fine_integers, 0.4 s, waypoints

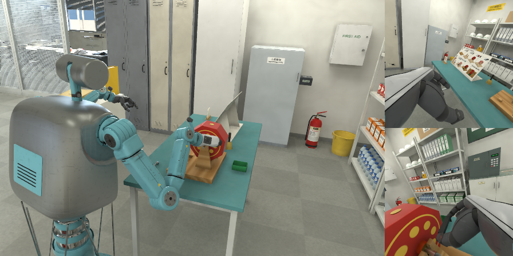R 553 -394 196, 78 26 -57, 31 -95 0, 27, tips 15 18 124, 15 76 125, 6 45 62. L 688 266 210, 0 -82 -57, -100 -1 1, 41, tips 15 -8 125, 15 -85 126, 6 -44 74. Base. Camera -544 -915 756, 80 47 -37, 52 -85 4
55306,-39379,19572,-26275,-4218,-13700,2704,1544,1840,12429,1549,7604,12533,630,4484,6242,68787,26621,20960,16485,-16303,8485,4138,1533,-797,12452,1507,-8509,12552,646,-4360,7432,0,0,0

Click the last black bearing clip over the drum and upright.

57204,-34156,20761,-26849,-2861,-14030,1212,1743,4235,11836,1796,5218,11941,630,4486,6232,68815,26609,20957,16478,-16300,8493,4137,1528,-809,12453,1512,-8560,12553,649,-4370,7355,0,0,0
